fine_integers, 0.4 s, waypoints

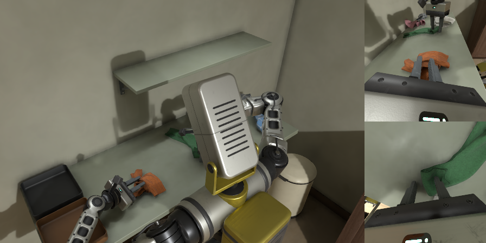R 366 -207 21, 11 -8 -99, 82 -56 13, 44. L 380 102 60, 20 -94 -28, -91 -8 -40, 17. Base. Camera -303 468 917, 61 -52 -60, -65 -76 0
36635,-20663,2096,26702,14113,945,4411,38017,10180,5990,13454,-16828,14529,1749,0,0,0

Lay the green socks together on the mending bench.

36714,-20733,1755,26716,14118,943,3910,38022,10185,5984,13513,-16687,14568,1749,13,-1,8
